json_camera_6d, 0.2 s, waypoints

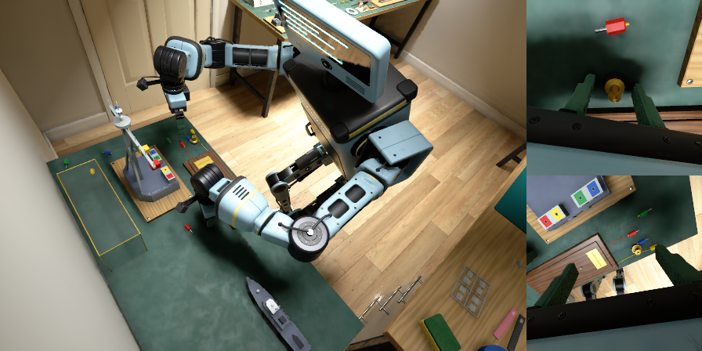R -287 -189 949, -17 58 80, -40 -78 48, 110. L -186 133 955, -16 58 80, -40 -78 49, 53. Base. Camera 889, 17 -58 -80
{"right": {"position": [-0.287, -0.189, 0.949], "rotation": [-0.900, 0.241, -0.363, -0.403, -0.777, 0.483], "gripper": 0.110}, "left": {"position": [-0.186, 0.133, 0.955], "rotation": [-0.903, 0.241, -0.357, -0.399, -0.776, 0.487], "gripper": 0.053}, "base": [0.000, 0.000, 0.000]}

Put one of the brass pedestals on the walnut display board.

{"right": {"position": [-0.287, -0.189, 0.949], "rotation": [-0.900, 0.241, -0.363, -0.403, -0.777, 0.483], "gripper": 0.110}, "left": {"position": [-0.188, 0.138, 0.962], "rotation": [-0.899, 0.242, -0.364, -0.404, -0.776, 0.483], "gripper": 0.053}, "base": [0.000, 0.000, 0.000]}
